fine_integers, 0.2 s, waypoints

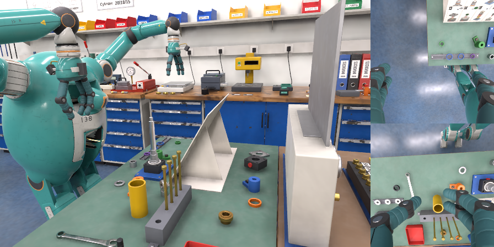R 325 -273 307, 0 0 -100, -1 100 0, 34, tips 0 -26 145, 12 25 146, -12 25 146. L 334 425 356, 3 -7 -100, -5 -100 7, 126, tips 0 75 145, 12 -74 147, -12 -74 147. Base. Camera 856 -838 457, -34 90 -26, 94 34 -4
32455,-27346,30717,139,-31407,-7,3426,0,-2614,14521,1152,2512,14630,-1152,2533,14645,33440,42489,35579,30737,-781,419,12610,0,7513,14545,1151,-7406,14655,-1152,-7406,14654,0,0,0

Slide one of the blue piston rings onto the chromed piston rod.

32464,-27360,30681,136,-31398,-5,3436,0,-2624,14519,1152,2521,14625,-1151,2597,14671,33219,42266,35082,30387,-1304,639,12610,0,7513,14545,1152,-7405,14655,-1151,-7405,14655,-4,-17,-1
